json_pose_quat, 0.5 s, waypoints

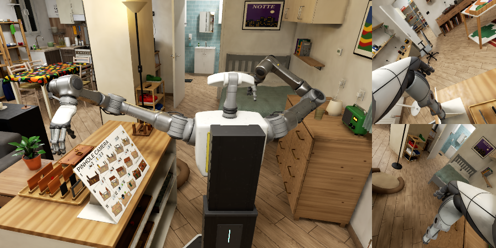R 545 -237 328, 0 0 -100, 100 0 0, 104, tips 9 -10 133, 25 112 135, 7 113 135, -11 113 131. L -128 680 354, -1 0 -100, 100 -2 -1, 104, tips 9 10 133, 25 -112 135, 6 -113 135, -11 -113 131. Base. Camera -922 206 808, 91 -1 -42, 0 -100 0
{"right": {"position": [0.545, -0.237, 0.328], "rotation": [0.000, -0.707, -0.707, 0.000], "gripper": 0.104, "thumb": [0.009, -0.010, 0.133], "index": [0.025, 0.112, 0.135], "middle": [0.007, 0.113, 0.135], "ring": [-0.011, 0.113, 0.131]}, "left": {"position": [-0.128, 0.680, 0.354], "rotation": [0.001, -0.713, -0.701, 0.003], "gripper": 0.104, "thumb": [0.009, 0.010, 0.133], "index": [0.025, -0.112, 0.135], "middle": [0.006, -0.113, 0.135], "ring": [-0.011, -0.113, 0.131]}, "base": [0.000, 0.000, 0.000]}

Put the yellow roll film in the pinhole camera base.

{"right": {"position": [0.546, -0.237, 0.327]}, "left": {"position": [-0.127, 0.679, 0.355], "rotation": [0.002, -0.713, -0.701, 0.003]}, "base": [-0.015, 0.027, -0.253]}
